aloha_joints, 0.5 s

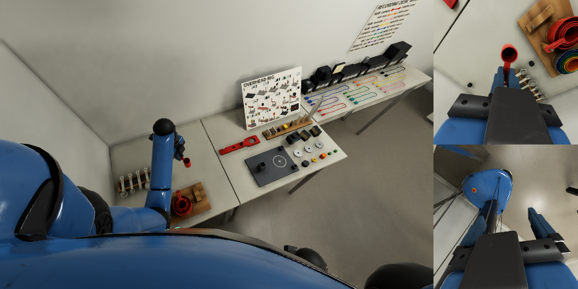R joints -1 -55 144 0 -89 1, 122 -215 174, 0 0 -100, 0 -100 0, 94. L joints 11 4 110 4 -113 -115, 446 271 193, 3 -5 -100, -96 27 -4, 12. Torso joints 835. Base. Head 12 58. Camera 97 14 927, 52 11 -85, 21 -98 0
[0.184, 0.065, 1.928, 0.062, -1.972, -2.003, 0.13, -0.010, -0.954, 2.509, 0.000, -1.556, 0.010, 1.00, 0.835, 0.000, 0.000, 0.000, 0.209, 1.011]

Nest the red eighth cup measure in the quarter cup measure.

[0.175, -0.149, 2.102, 0.053, -1.975, -2.365, 0.08, -0.010, -0.954, 2.510, 0.000, -1.556, 0.010, 1.00, 0.835, 0.000, 0.000, 0.000, 0.209, 1.010]
